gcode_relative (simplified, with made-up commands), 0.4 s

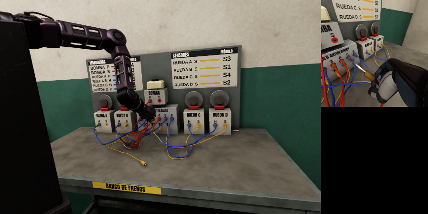R -20 -563 169, 54 -28 -80, -58 -81 -10, 0, tips 14 30 89, 16 46 92, 5 38 53, -8 36 47, -18 35 43. Base. Camera -701 -34 423, 72 -66 -22, -68 -73 -7

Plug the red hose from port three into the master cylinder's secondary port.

G91 G1 X14.0 Y-29.4 Z13.4 A1.8 B0.0 C-9.2 S0.0
